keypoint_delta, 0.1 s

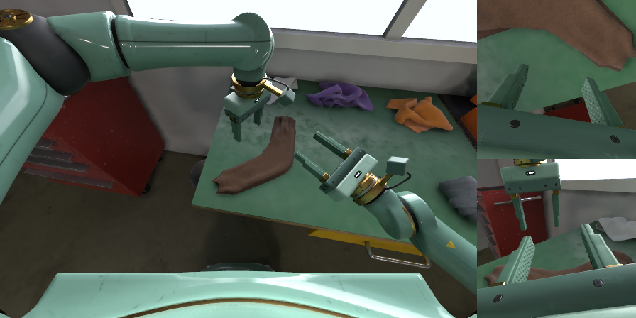R 165 321 240, -68 -5 73, 73 -16 67, 60. L 26 351 326, 3 100 1, -69 2 -72, 70. Base. Head 0 57. Camera 1280, 0 84 54, 100 0 0

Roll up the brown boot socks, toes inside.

R500500500 L486507479524501498495497504 B500500500 E501500
